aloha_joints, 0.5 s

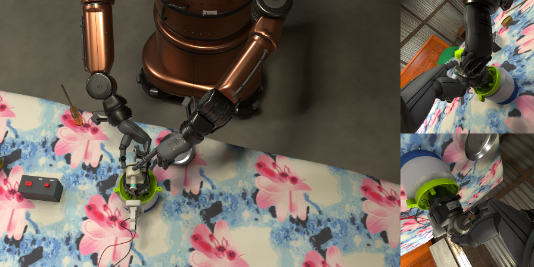R joints 6 90 13 36 52 28 149, 761 -3 173, 95 20 -24, -29 86 -43, 30, tips 13 10 105, 13 69 105, 5 37 62, -8 34 55. L joints 23 97 72 39 -69 32 -41, 730 60 158, 22 -17 -96, -71 65 -28, 5, tips 19 -60 89, 22 -121 81, 4 -34 54, -8 -32 49. Torso joints 11. Camera 1172 264 1273, -44 -11 -89, -25 97 1
[0.395, 1.696, 1.253, 0.688, -1.208, 0.552, -0.708, 0.06, 0.019, -0.060, 0.089, 0.022, -0.121, 0.081, 0.004, -0.034, 0.054, -0.008, -0.032, 0.049, 0.098, 1.577, 0.235, 0.629, 0.900, 0.492, 2.609, 0.37, 0.013, 0.010, 0.105, 0.013, 0.069, 0.105, 0.005, 0.037, 0.062, -0.008, 0.034, 0.055, 0.011]

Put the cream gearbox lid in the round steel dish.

[0.390, 1.697, 1.249, 0.676, -1.210, 0.559, -0.707, 0.10, 0.019, -0.059, 0.089, 0.024, -0.127, 0.073, 0.004, -0.034, 0.054, -0.008, -0.032, 0.049, 0.097, 1.577, 0.234, 0.627, 0.900, 0.493, 2.610, 0.25, 0.013, 0.016, 0.104, 0.013, 0.061, 0.105, 0.005, 0.036, 0.061, -0.008, 0.034, 0.055, 0.011]
